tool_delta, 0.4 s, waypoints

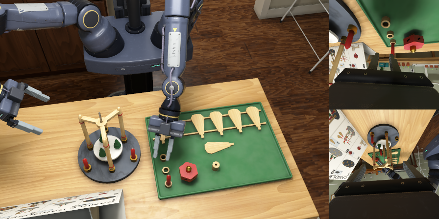R -358 825 594, 71 70 3, -4 1 100, 110. L -3 979 543, -16 71 -69, 97 0 -23, 30. Base. Camera 1082, 0 80 60, 100 -1 0

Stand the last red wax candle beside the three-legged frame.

R500500500 L493525533478499478500
